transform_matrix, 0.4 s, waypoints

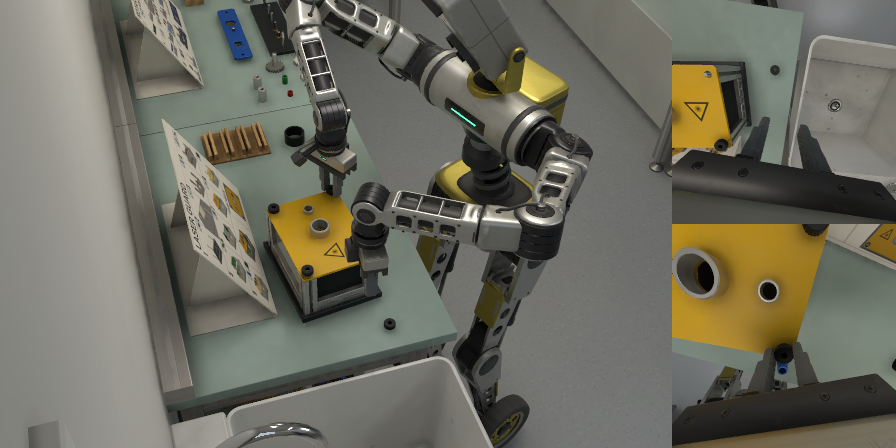R 339 -164 150, 0 0 -100, 20 -98 0, 25. L 479 141 211, 0 0 -100, 45 89 0, 40. Base. Camera 1179 963 1475, -42 -56 -72, -80 61 0
right matrix: 0.981 0.196 -0.004 0.339 0.196 -0.981 0.001 -0.164 -0.004 -0.001 -1.000 0.150; gripper: 0.025
left matrix: -0.895 0.447 0.004 0.479 0.447 0.895 0.001 0.141 -0.003 0.003 -1.000 0.211; gripper: 0.040
base: 0.000 0.000 0.000

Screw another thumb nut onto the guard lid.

right matrix: 0.764 -0.646 -0.002 0.340 -0.646 -0.764 0.002 -0.163 -0.003 -0.001 -1.000 0.150; gripper: 0.001
left matrix: -0.895 0.447 0.004 0.480 0.447 0.895 0.001 0.141 -0.003 0.002 -1.000 0.212
